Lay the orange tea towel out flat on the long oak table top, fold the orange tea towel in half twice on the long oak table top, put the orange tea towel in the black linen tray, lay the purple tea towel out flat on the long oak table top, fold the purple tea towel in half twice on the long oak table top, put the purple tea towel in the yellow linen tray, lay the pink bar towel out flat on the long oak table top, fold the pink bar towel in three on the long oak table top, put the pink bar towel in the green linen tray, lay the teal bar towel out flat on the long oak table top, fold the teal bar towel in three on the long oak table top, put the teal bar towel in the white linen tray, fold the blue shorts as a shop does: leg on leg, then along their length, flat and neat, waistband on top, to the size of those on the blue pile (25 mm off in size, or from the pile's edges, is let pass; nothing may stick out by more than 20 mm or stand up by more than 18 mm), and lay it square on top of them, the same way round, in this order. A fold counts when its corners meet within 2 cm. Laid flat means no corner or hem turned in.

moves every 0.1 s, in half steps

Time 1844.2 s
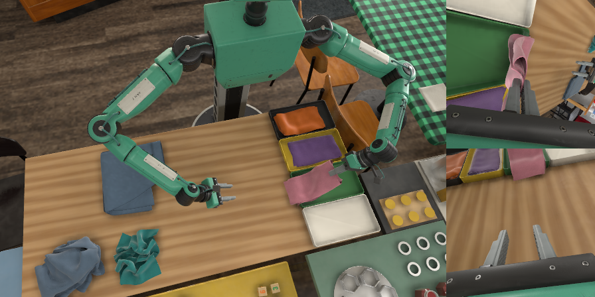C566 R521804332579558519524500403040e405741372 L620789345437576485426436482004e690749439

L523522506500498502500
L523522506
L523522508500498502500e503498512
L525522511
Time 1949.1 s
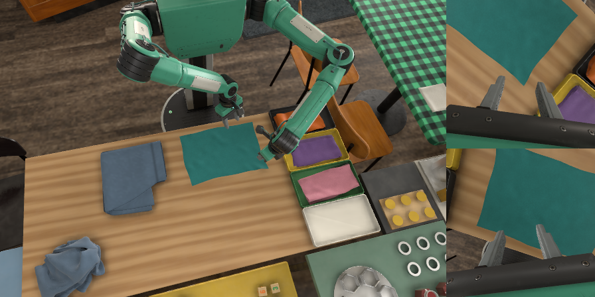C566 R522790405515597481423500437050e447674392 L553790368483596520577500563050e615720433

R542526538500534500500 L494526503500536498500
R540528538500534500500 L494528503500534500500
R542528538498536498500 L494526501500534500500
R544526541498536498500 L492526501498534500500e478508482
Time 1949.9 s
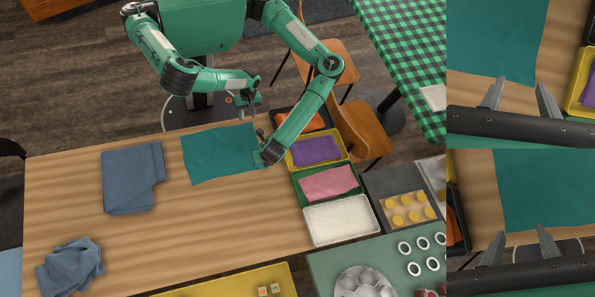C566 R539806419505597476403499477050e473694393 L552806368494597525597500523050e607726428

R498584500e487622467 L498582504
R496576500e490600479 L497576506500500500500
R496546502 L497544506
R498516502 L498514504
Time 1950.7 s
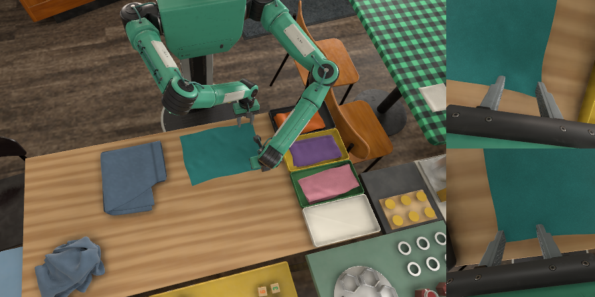C566 R539819418505597475403499476050e472714389 L552819369494597525597500523050e605734427

R498498500 L498498500
R496500498 L498498498
hold
hold
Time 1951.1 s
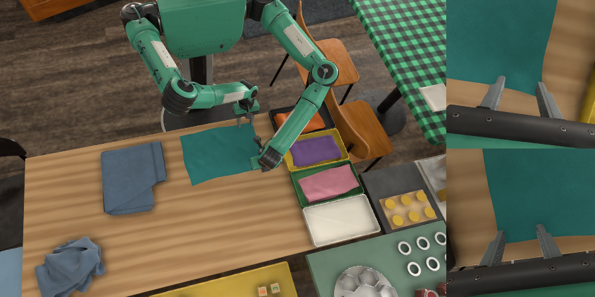C566 R539819418505597475403499476050e472714389 L552819368494597525597500523050e605734427

hold
R498506502e494514495 L496506502
R498514504e491530493 L496516500
R498518502e489538493 L496518500
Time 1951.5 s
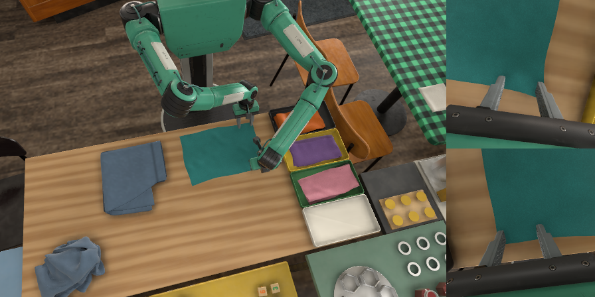C566 R539821418505597476403499476050e471717388 L551821368494597525597500523050e604734426

R498518502e493536493 L498518500
R500516500e494526497 L500514500
R498516502 L500514502
L500508504
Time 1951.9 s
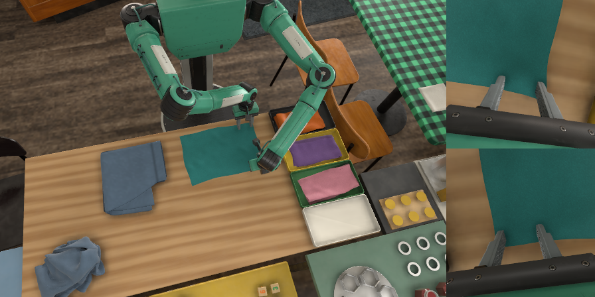C566 R539824418506597475403500476050e470722388 L551824368494597525597500523050e604737426

hold
hold
R498510502500500500497 L500506504500500500497
hold
R496510502500500502497 L500506504502500500497
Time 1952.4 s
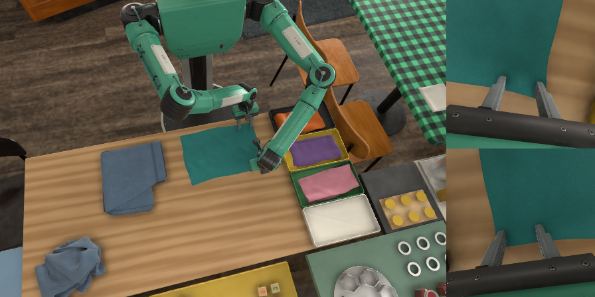C566 R539824418506597475403500477047e470723388 L551824368494597524597500523047e604737426

hold
R496510502500500500497 L498506502500500500497
hold
R496510500502500502497 L500506504500500500497
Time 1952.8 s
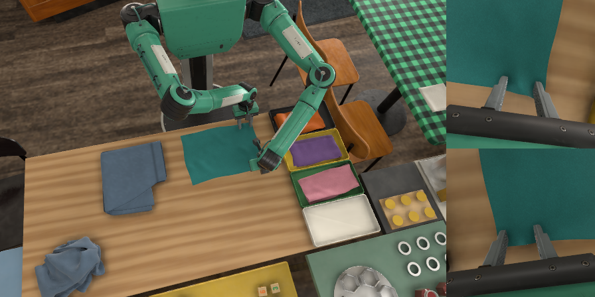C566 R539824418506597475403500476042e470723388 L551824368494597525597500523042e604737426

hold
R496510500500500500497 L500506504502500500497
hold
R496510500500500502497 L498506502500500500497
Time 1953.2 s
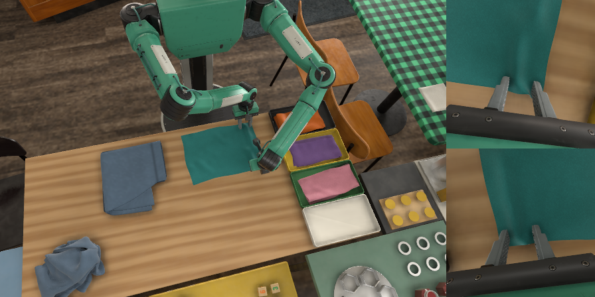C566 R539824418506597475403500476037e470723388 L551824368494597525597500523037e604737426

hold
R496510502500500500497 L500506504500500500497
hold
R496510500500500502497 L500506504502500500497
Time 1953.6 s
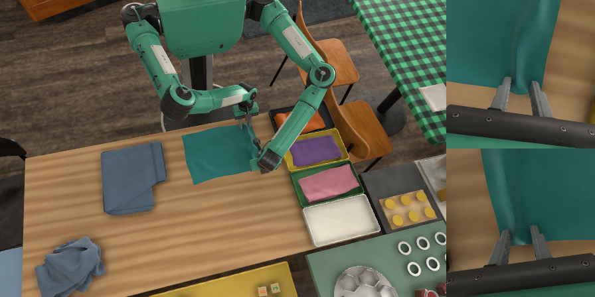C566 R539824418506597475403500476032e470723388 L551824368494597525597500523031e604737426

hold
R496510500500500500497 L498506502500500500497
hold
R496510500500500500497 L498506504500500500497
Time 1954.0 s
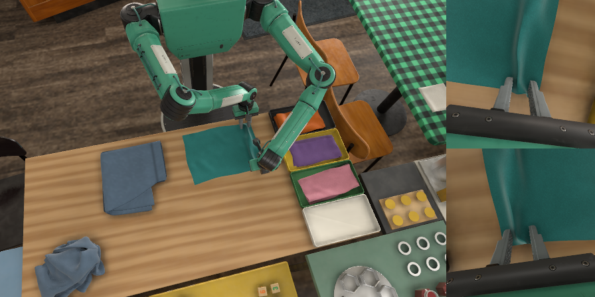C566 R539824418506597475403500476027e470723388 L551824368494597525597500523026e604738426

hold
R496510500500500502497 L500506504500500500497
hold
R498510502500500500497 L500506502502500500497
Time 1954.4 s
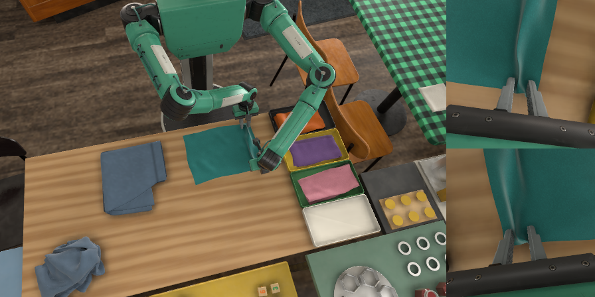C566 R539824418506597475403500476022e470723388 L551824368494597524597500523020e604737426

hold
R496510500502500500497 L498506502500500498497
hold
R496510500500500502497 L500506504500500500497
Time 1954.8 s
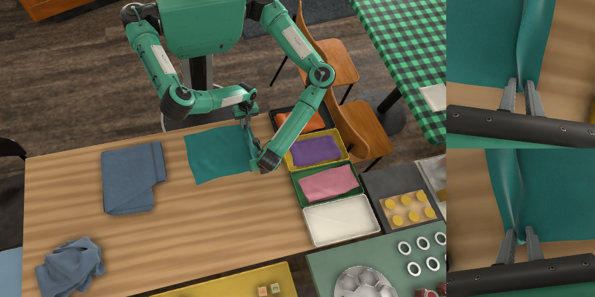C566 R539824418506597476403500476017e470723388 L551824368495597525597499523015e603737426

hold
R496510502500500500497 L500506504500500500497
hold
R496510502500500500497
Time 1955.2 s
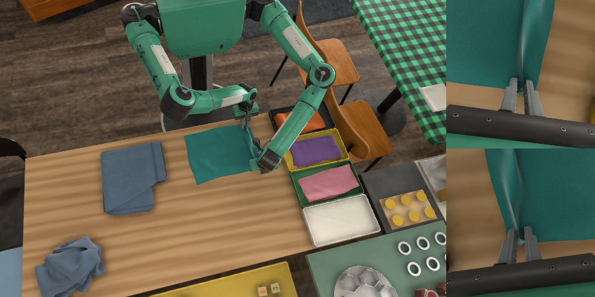C566 R539824418506597475403500476013e470723388 L551824368494597525597500523012e604737426

hold
hold
hold
R498510500500500502496 L500506502502500500496
hold
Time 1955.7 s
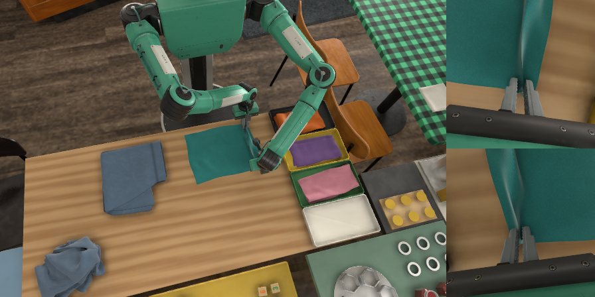C566 R539824418506597475403500476007e470723388 L551824368494597525597500523008e603738426

R496510500500500500497 L500506504500500500497
hold
R496510502500500500497 L500506502500500498497
hold
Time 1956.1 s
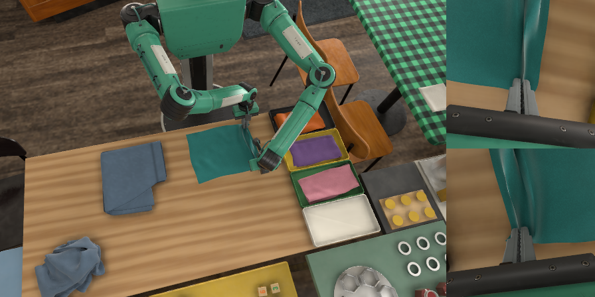C566 R539824418506597475403500476002e470723388 L551824368494597525597500523002e603738426

hold
R496510502502502502504 L500506502500500500504
hold
hold
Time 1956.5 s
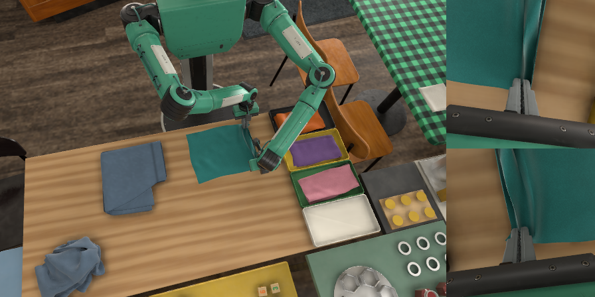C566 R539824418506597475403500477002e470723388 L551824368494597525597500523003e603738426

R492498501500500498500 L496496502500500496500
R486488503503500494500 L494486499501500494500
R486478503503500492500 L492476497501500494500
R487472505503500492500 L490470497501500492500
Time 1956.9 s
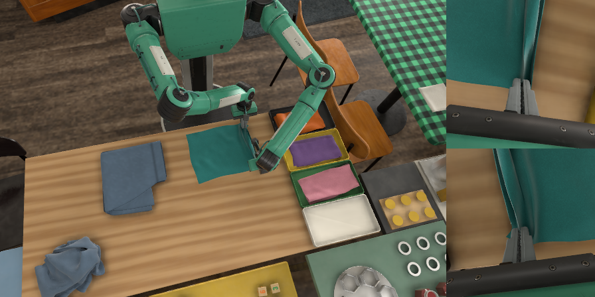C566 R538822418509597476403503477002e467721386 L551822368497596526597497523003e602736425

R487474505503500490500 L486472497501500488500
R484478502503500486500e459488484 L482476496504500484500
R482480500506500482500e453490483 L482478494504500482500
R482480498506500482500 L483478492502500482500
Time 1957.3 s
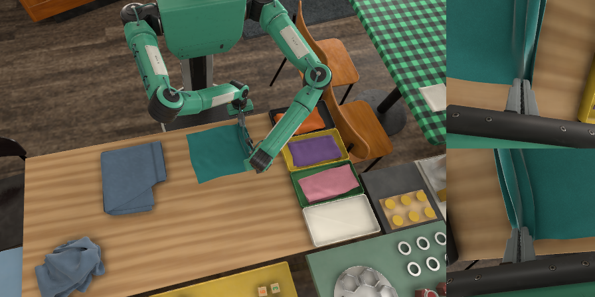C566 R535817417518596478404513477002e459718383 L548817367507596529596486523003e597732421

R482480500506500482500 L482478494502500482500
R482482502506500482500 L482480496504500480500
R482480500504500482500 L482480496504500482500
R482480500504498482500 L482480494504502482500
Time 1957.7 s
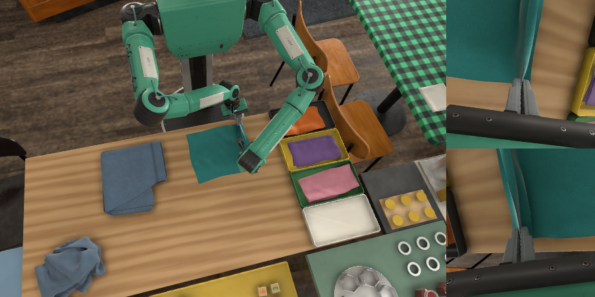C566 R531813417530593481406526478002e448719380 L544813366519593531594474523003e589729417

R480490500506498482500 L482488494504500482500
R478500502506500482500 L478500496504500480500
R476506500506500480500e436526494 L478506496504500480500
R476506500506500480500e436524496 L476504496502502480500
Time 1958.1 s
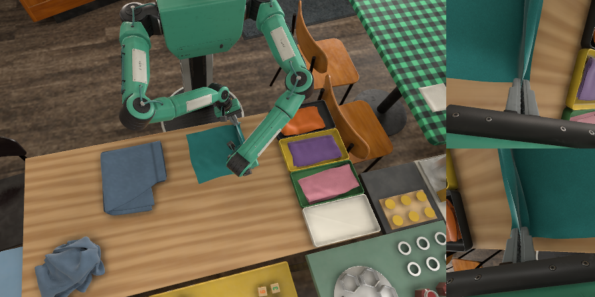C566 R527812416542589484410539479002e435723378 L540813365531589535589461521003e578730413

R476506502506500480500 L478504496502502480500
R476504502506498482500 L478502498504500480500
R476506502506498482500 L478504496504500482500
R478504502504500482500e425550511 L478502496502500482500
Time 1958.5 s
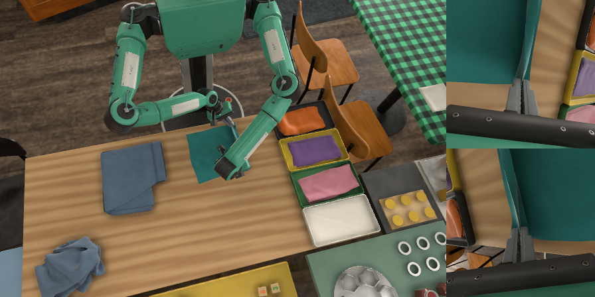C566 R522814415554583487416551480002e421730378 L535814364542582537583448520003e566732410

R486502503503500488500 L486500497501500488500
hold
R501500506
hold
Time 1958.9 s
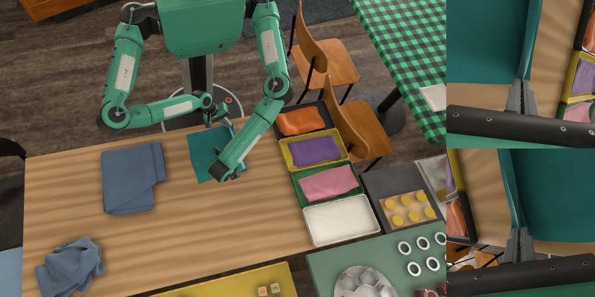C566 R520814414558580488419556481002e414734380 L533814364547580538580444519003e561733410

hold
hold
R497504506503500494500 L496502502501502494500
R493508505503500490500e461540512 L492506501501502490500
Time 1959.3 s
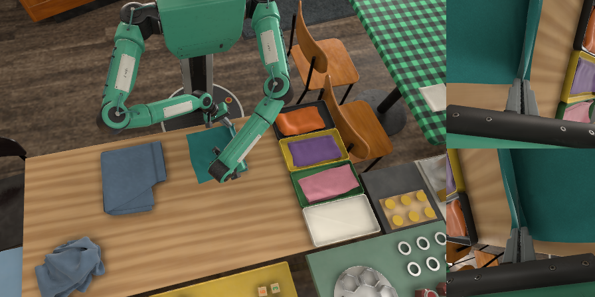C566 R520814414559580488420557481002e413735380 L533815364548579538580443519003e560733409

R489508505503500488500e448550517 L488508501501502488500
R487508505503500486500e448548521 L488506499501502488500
R489510505503500486500e449544523 L490508499503502486500
R491510505503500488500e451544525 L490510501501502488500
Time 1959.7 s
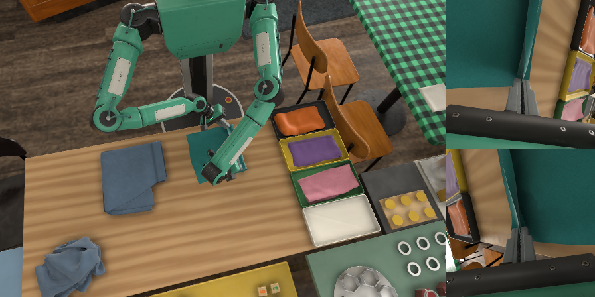C566 R518817414566574489425564483002e402746384 L530817364555574540574435517003e552737409

R489510505503500490500e457540524 L490508499501502490500
R489510505503500492500e462534522 L490510499501502492500
R489510505503500492500e466532523 L488510499501502492500
R489510505503502492500e468528523 L490508499501502492500
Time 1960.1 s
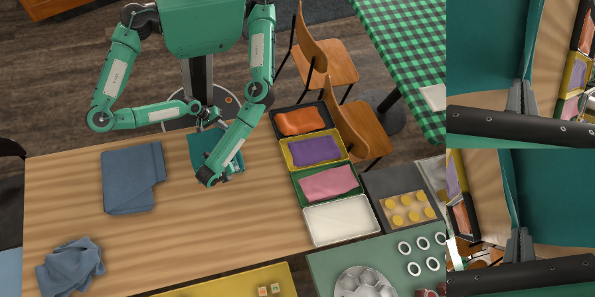C566 R515819414571570490429569485002e394754389 L527819363560569540570430515003e544741410

R491506505500500496500e481518514
Re493504505 L500500500
L504498500
R503500506
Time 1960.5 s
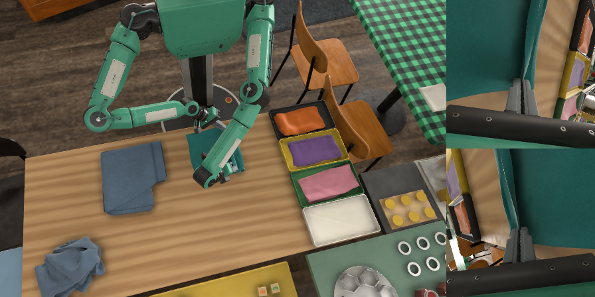C566 R514820414572569489430570485002e391756391 L526820363561568541569429515003e540743411

hold
hold
R499498506502500500514 L502498500498500500514
R501498506502500500513
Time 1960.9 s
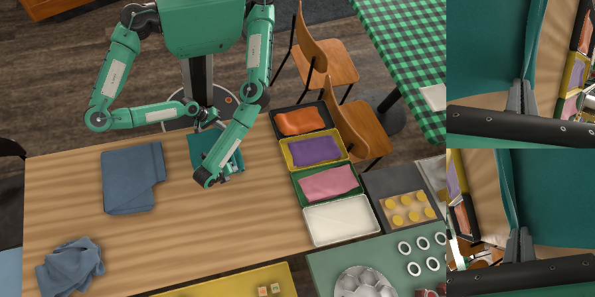C566 R514820414572569489430570485002e391756391 L526820363561568540569429515006e540743411

hold
hold
hold
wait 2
L504496504
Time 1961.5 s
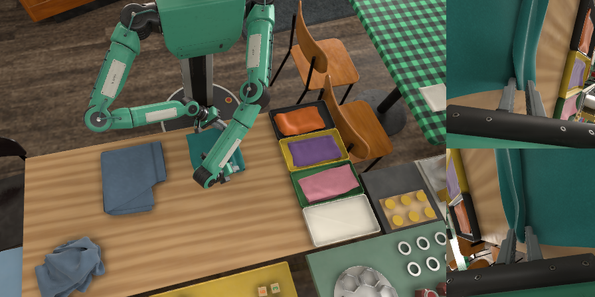C566 R514820415572569490430570486015e391756391 L526820363562568540569429515017e540743411

R504500502 L505496507
R506500503 L505498507
hold
hold
hold
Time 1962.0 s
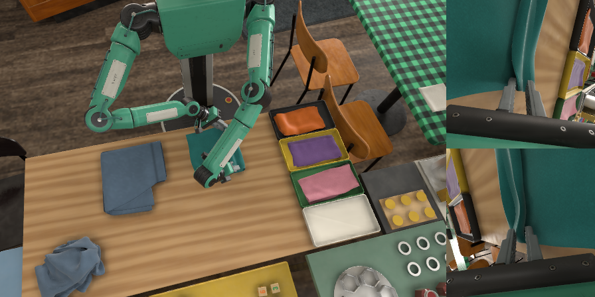C566 R515820415572569490430570486015e392757391 L527820363561568540569429515017e542742410

R494496501 L494496501
R488494499e479500508 L486494501
R482494498e473504513 L482494500
R480496498e473502513 L482494498
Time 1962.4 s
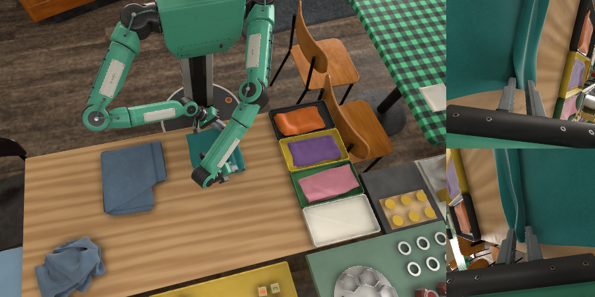C566 R512819414572569490430570486015e388757393 L524820363561568540569429515017e539743411

R482496498e475500512 L482494498
R484494496e477500512 L484494500
R484490496498500504500e481492506 L482490500499500506500
R482486496497500510500e488484499 L482484498497500510500
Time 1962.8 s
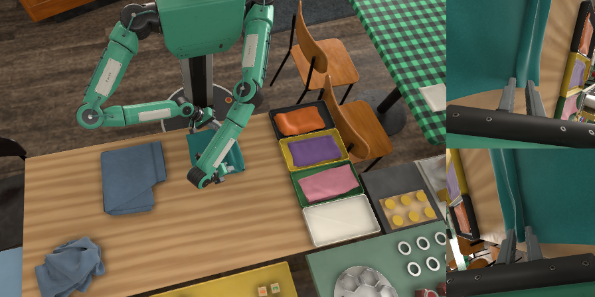C566 R508818413571570489430570485015e383757395 L520818362560569540570430515017e534743411

R482484498497500512500e495476491 L484482496497500512500
R482482498497498512500 L484482498497500512500
R480480498497498512500 L482480498497500512500
R480480496497500512500 L482480498497500512500
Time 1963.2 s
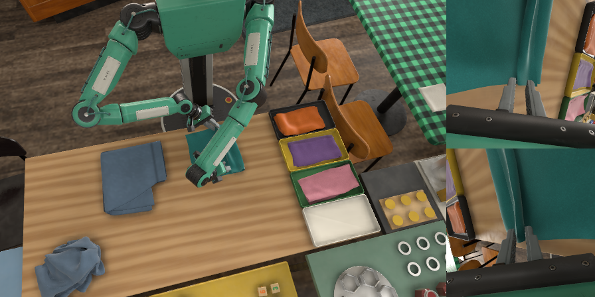C566 R504815412565575488424563483015e382751393 L516815361554575538576437517017e537739410

R480482496497500512500 L482480498497500512500
R482484496499500512500 L482482498497500510500
R490490499 L490490499499500506500
L498496502
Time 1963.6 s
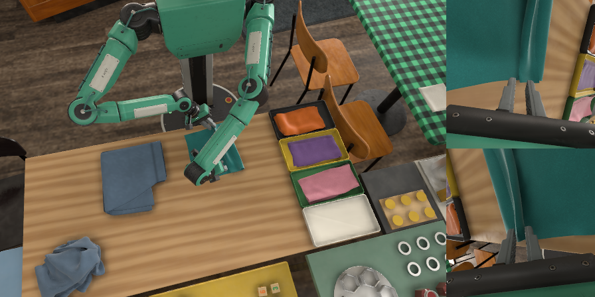C566 R500812411559579487420557483015e382746392 L512812360549579537580442517017e538736410

hold
hold
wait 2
R496488500497500512534 L496488500497500512533
R490476497494500523500e535454471 L490476497494498523500
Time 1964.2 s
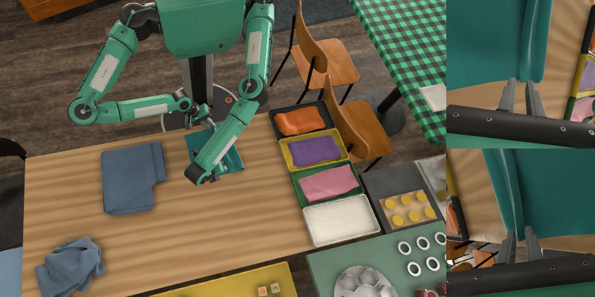C566 R500811411557581487418555482019e383745391 L511811359547580537581445518022e540736409

R488470497493498527500e541444468 L490470497493498527500
R486472495493498527500e541448474 L490472499493500527500
R484472496493498527500e543450476 L486472499493500527500
R486470497493500527500 L484472498493498529500
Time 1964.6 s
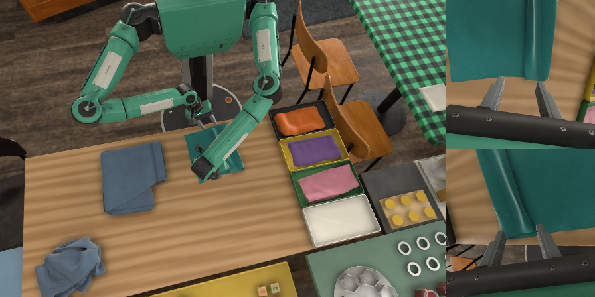C566 R497805409540590483409536479049e392734385 L509805358529590533591463520050e552730408

R486472497493500529500 L486472499495498530500
R486470495493498529500 L488468497493498527500
R484470494493498527500 L488470499493498527500e540486504
R484472496493500525500 L488470499493500525500
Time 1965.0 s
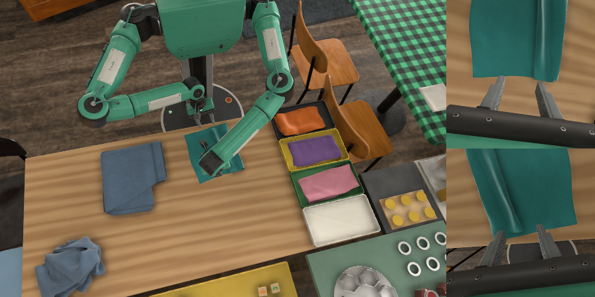C566 R493799408521595479404516477049e401724381 L506800357510595529596484523050e562727409

R492482499496500516500 L492480499496500516500
R498494502 L498494502499500506500
R500498500500500502500
hold
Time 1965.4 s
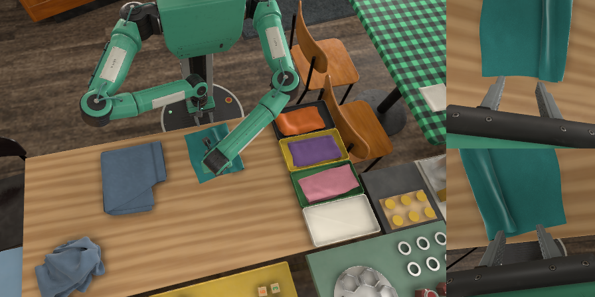C566 R492797408514596478403508477049e404720380 L504797357503596527597491523050e565726410

hold
R503494506498500502500 L512510517496498500493
R505488509498500504500 L521524532490496501500
R507486511499500506500 L526530539488494501493
